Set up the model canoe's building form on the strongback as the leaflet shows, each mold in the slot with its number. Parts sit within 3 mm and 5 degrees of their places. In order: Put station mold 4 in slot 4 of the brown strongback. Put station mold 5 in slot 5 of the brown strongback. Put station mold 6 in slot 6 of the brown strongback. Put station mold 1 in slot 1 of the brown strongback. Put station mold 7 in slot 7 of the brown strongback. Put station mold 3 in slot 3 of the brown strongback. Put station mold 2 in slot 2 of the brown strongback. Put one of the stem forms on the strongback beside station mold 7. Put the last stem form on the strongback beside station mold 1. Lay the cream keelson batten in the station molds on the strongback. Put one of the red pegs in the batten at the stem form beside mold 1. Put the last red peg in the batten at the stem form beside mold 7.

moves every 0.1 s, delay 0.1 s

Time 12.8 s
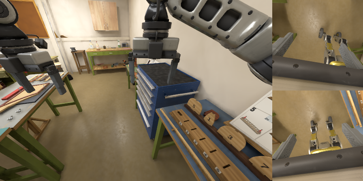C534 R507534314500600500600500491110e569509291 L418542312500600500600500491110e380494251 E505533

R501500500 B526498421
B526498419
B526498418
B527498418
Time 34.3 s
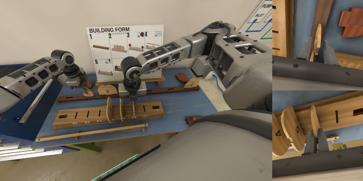C552 R491599308500600500599500512006e559530328 L418605333500600500488500599028e400545263 E475552

R500504500
R500504500
R500505500
R500505500
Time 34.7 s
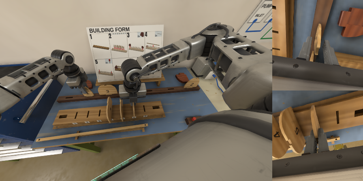C552 R491601308500600500599500512006e558531328 L418605333500600500488500599028e400545263 E475552

R500505500
R500505500e500498501
hold
R500501500
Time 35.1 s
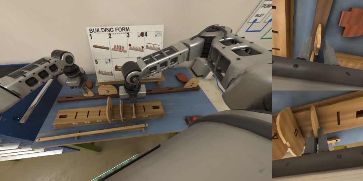C552 R491603308500600500599500512006e558531328 L418605333500600500488500599028e400545263 E475552

hold
hold
R500500500500500500522 L500500500500500500472
hold
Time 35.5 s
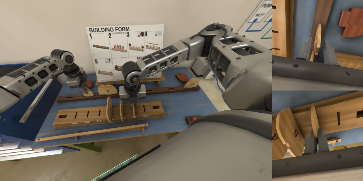C552 R491603308500600500599500512020e558531328 L418604333500600500488500599019e400545263 E475552

hold
hold
R500498500 L500499500
R500487500 L499491500
R501475501 L499480501
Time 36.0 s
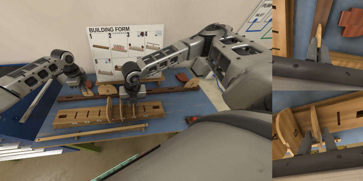C552 R491603308500600500599500512028e558530328 L418604333500600500488500599006e400545263 E475552

R500470504500505500500 L499475499500503500500
R498473509500512500500 L499476495500508500500
R496484516499521500500 L498484487500517500500e487491492
R494495521499529500500 L496493480500526500500e482493486
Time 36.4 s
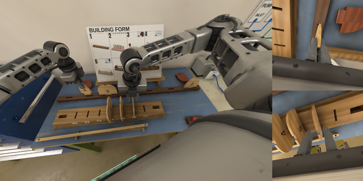C552 R491592310500600500600500503028e559525328 L418595332500600501494499600006e397541262 E475552

R493500523500533500500 L495497477499530500500
R493501523501534500500 L495497476499531500500
R494500524501533500500 L495498475499532500500
R493500524500533500500 L495498475500532500500
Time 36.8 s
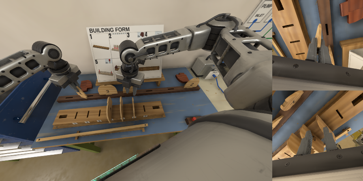C552 R487591320500600500588500452028e559526328 L416593321500600500541500591006e388540253 E475552

R493501524500533500500 L495497475500531499500
R493501524500533500500 L495498476499531499500
R494501524501533500500 L495498476499531500500
R494502524501533500500e492497502 L495499476499532500500
